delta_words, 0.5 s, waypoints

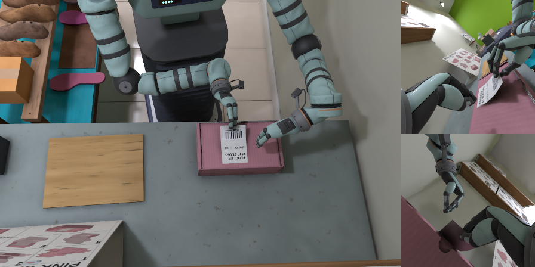R 128 865 333, 14 42 -90, 7 -91 -42, 0, tips 13 34 104, 16 41 104, 4 42 103. L 200 842 280, -38 91 -19, 80 43 42, 0, tips 11 -40 103, 18 -39 104, 4 -40 104. Base. Camera 981, 3 94 34, 100 -4 0

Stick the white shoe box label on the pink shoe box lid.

R left 1 near 1t501515494i500487494m500496497 L left 62 down 33 near 34 tipaway 0t505477487i498516491m500507496 B500500500
